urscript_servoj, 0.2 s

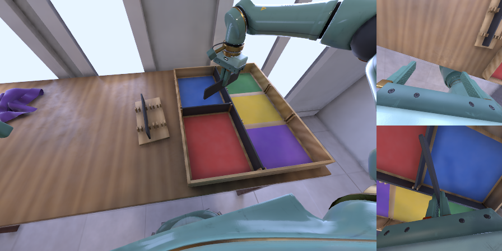R joints 120 40 -112 81 -106 97 -108, 603 -273 114, 0 0 -100, 90 44 0, 5. L joints 15 133 17 124 162 -93 64, 380 313 277, 0 0 -100, 0 -100 0, 110. Torso joints 208. Base. Head -14 55. Camera 196 -18 449, 56 -14 -82, -24 -97 0
servoj([2.0918, 0.7031, -1.9507, 1.4101, -1.8437, 1.6862, -1.8907]) # right
rq_move(243) # right
servoj([0.2573, 2.3249, 0.2898, 2.1687, 2.8359, -1.6266, 1.1111]) # left
rq_move(0) # left
set_torso([0.208])
set_base([0.000, 0.000, 0.0000])
set_head([-0.2449, 0.9611])

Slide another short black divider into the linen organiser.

servoj([2.0965, 0.7654, -1.9642, 1.3696, -1.8512, 1.6996, -1.8495]) # right
rq_move(255) # right
servoj([0.2574, 2.3260, 0.2903, 2.1692, 2.8362, -1.6265, 1.1117]) # left
set_base([0.000, 0.000, -0.0001])
